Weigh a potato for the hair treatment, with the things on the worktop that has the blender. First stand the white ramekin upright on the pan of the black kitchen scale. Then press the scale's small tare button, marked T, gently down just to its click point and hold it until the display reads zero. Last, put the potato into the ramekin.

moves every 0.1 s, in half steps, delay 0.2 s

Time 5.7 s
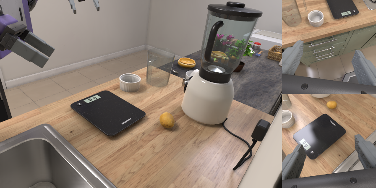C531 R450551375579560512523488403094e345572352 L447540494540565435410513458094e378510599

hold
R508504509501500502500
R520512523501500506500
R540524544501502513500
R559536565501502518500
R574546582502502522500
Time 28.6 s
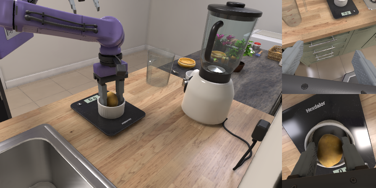C531 R489592390504600494420500441048e409522365 L447540494540565435410513458094e378510599

hold
R500500500
hold
hold
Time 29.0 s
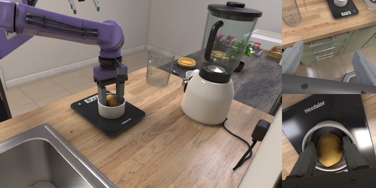C531 R489594390505600494420500441051e410523365 L447540494540565435410513458094e378510599

hold
hold
R500482500
R498462501
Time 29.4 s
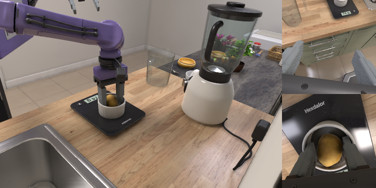C531 R489594390504600494420500441051e410523365 L447540494540565435410513458094e378510599

R491438501497500499500
R479424503495500496504
R451420508488500491500
R426424512480500486517
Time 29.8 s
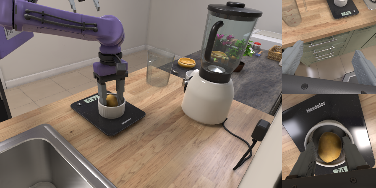C531 R489590390505600494420500441051e409521365 L447540494540565435410513458094e378510599

R408430513475500482500
R405436512475500482522
R420448510477500485500
R441462510482500490500
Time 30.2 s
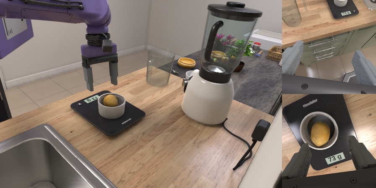C531 R480577392511598486420501440072e400517360 L447540494540565435410513458094e378510599

R465478507
hold
hold
hold
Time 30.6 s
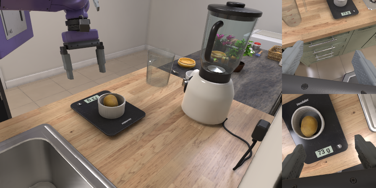C531 R469570393519595476420501440094e392515356 L447540494540565435410513458094e378510599

hold
hold
hold
hold
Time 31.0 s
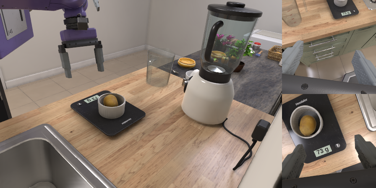C531 R468570393518595475420500440094e392515356 L447540494540565435410513458094e378510599

hold
hold
hold
hold
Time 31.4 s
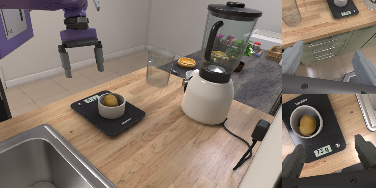C531 R468570393518595475420500440094e392515356 L447540494540565435410513458094e378510599

hold
hold
hold
hold
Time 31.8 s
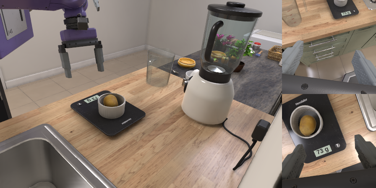C531 R468570393518595475420500440094e392515356 L447540494540565435410513458094e378510599

hold
hold
hold
hold
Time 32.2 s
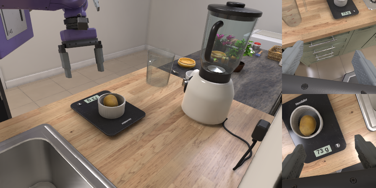C531 R468570393518595475420500440094e392515356 L447540494540565435410513458094e378510599

done
